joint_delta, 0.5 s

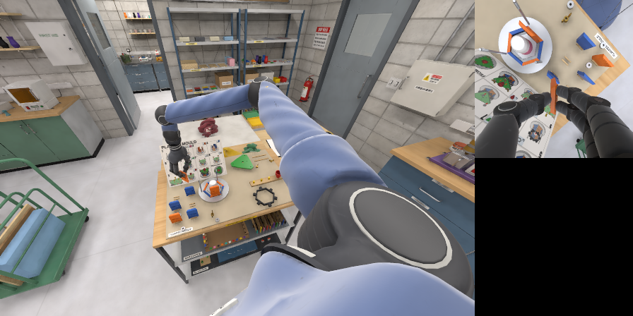R joints 92 39 -105 91 -75 1 37, 826 -257 1089, 1 2 -100, -27 96 1, 5, tips 0 -15 176, 15 12 178, -15 13 177. Torso joints 937. Base. Camera 123 -64 1762, 57 -50 -65, -66 -75 0

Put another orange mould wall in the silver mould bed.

R554564434547535523999495t500513495i500489496m500491496 T495 B500500500
